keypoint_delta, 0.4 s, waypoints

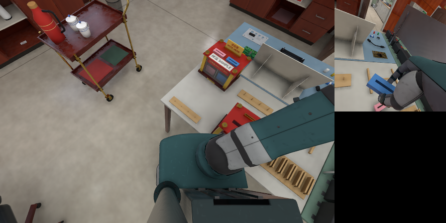R 624 654 244, 2 98 20, 100 -4 9, 16, tips 16 26 124, 15 68 125, 7 45 63. Base. Head 0 66. Camera 1716, 0 91 41, 100 0 0

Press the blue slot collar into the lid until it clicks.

R500500501514499501484500498t501513497i502487496m500500500 B418492607
